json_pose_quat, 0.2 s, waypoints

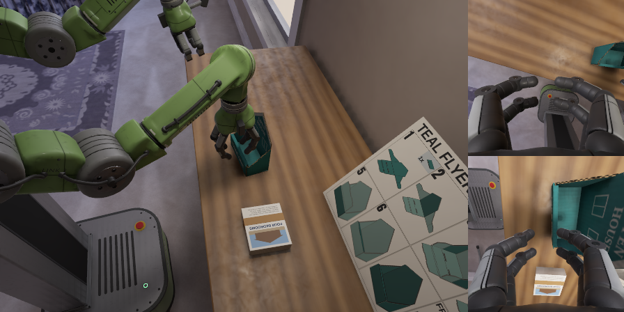R 520 -32 834, 4 1 -100, 100 4 4, 34, tips 18 -25 147, 18 25 147, -18 25 147, -18 -25 147. L 470 250 953, 21 1 -98, 15 -99 2, 23, tips 19 19 130, 18 -19 130, -18 -19 131, -18 19 130. Base. Camera 369 -500 1406, 19 60 -78, 96 -28 1
{"right": {"position": [0.520, -0.032, 0.834], "rotation": [0.013, 0.693, 0.721, 0.017], "gripper": 0.034, "thumb": [0.018, -0.025, 0.147], "index": [0.018, 0.025, 0.147], "middle": [-0.018, 0.025, 0.147], "ring": [-0.018, -0.025, 0.147]}, "left": {"position": [0.470, 0.250, 0.953], "rotation": [0.004, 0.991, 0.077, 0.105], "gripper": 0.023, "thumb": [0.019, 0.019, 0.130], "index": [0.018, -0.019, 0.130], "middle": [-0.018, -0.019, 0.131], "ring": [-0.018, 0.019, 0.130]}, "base": [0.000, 0.000, 0.000]}

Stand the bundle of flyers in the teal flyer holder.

{"right": {"position": [0.516, -0.086, 0.835], "rotation": [-0.013, 0.705, 0.708, 0.039], "gripper": 0.083, "thumb": [0.018, -0.052, 0.147], "index": [0.018, 0.052, 0.147], "middle": [-0.018, 0.052, 0.147], "ring": [-0.018, -0.052, 0.147]}, "left": {"position": [0.470, 0.250, 0.954], "rotation": [0.002, 0.992, 0.075, 0.101], "thumb": [0.019, 0.020, 0.131], "index": [0.018, -0.019, 0.131], "middle": [-0.018, -0.019, 0.130]}}
